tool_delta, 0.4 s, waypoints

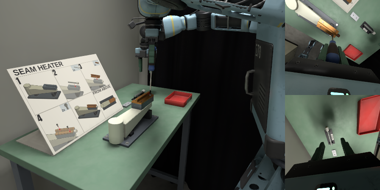R 21 229 1085, 1 100 0, 89 -1 -46, 52. L 40 125 807, -1 100 0, 12 0 99, 29. Base. Camera 1239, 0 33 94, 100 -1 0

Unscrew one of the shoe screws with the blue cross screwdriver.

R500500500 L501498499500500604471 B500500500
